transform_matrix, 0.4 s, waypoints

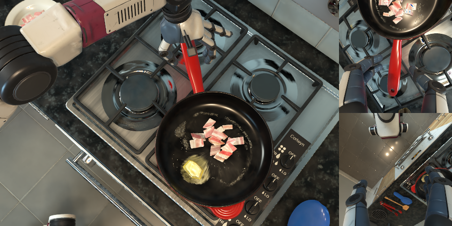R 455 66 319, 0 0 -100, 0 100 0, 126, tips 0 -75 145, 23 74 147, 0 74 147, -23 74 147. L 633 550 143, 20 -21 -96, -98 -14 -17, 60, tips 0 40 145, 23 -37 147, 0 -37 147, -23 -102 130. Camera 552 150 978, 2 30 -95, 100 -8 0
right matrix: -1.000 -0.001 0.001 0.455 -0.001 1.000 0.000 0.066 -0.001 0.000 -1.000 0.319; gripper: 0.126; thumb: 0.000 -0.075 0.145; index: 0.023 0.074 0.147; middle: 0.000 0.074 0.147; ring: -0.023 0.074 0.147
left matrix: 0.097 -0.975 0.198 0.633 -0.967 -0.139 -0.213 0.550 0.235 -0.171 -0.957 0.143; gripper: 0.060; thumb: 0.000 0.040 0.145; index: 0.023 -0.037 0.147; middle: 0.000 -0.037 0.147; ring: -0.023 -0.102 0.130

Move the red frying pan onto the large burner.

right matrix: -1.000 -0.001 0.000 0.455 -0.001 1.000 0.000 0.066 0.000 0.000 -1.000 0.318
left matrix: 0.100 -0.974 0.202 0.636 -0.967 -0.143 -0.212 0.549 0.235 -0.174 -0.956 0.131; thumb: 0.000 0.039 0.145; index: 0.023 -0.038 0.147; middle: 0.000 -0.038 0.147
